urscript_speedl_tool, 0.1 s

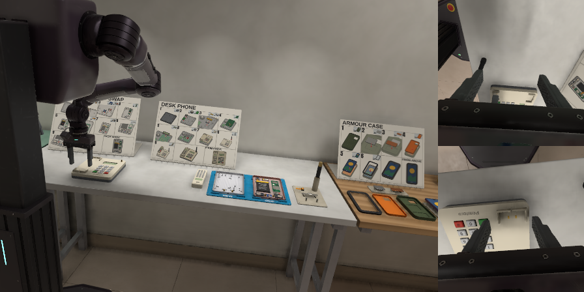R -521 555 1173, 0 100 0, -100 0 8, 66. L -736 478 1227, 31 95 -2, 7 0 100, 88. Base. Camera 1400, 3 34 94, 100 -9 0

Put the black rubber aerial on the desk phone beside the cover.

speedl(in_tool([-0.030, -0.126, -0.133, 0.00, 0.00, 0.00]), a=5) # right
rq_move(101) # right
speedl(in_tool([-0.023, -0.035, 0.027, 0.00, 0.16, -0.33]), a=5) # left
rq_move(62) # left
set_base([0.000, 0.000, 0.00])
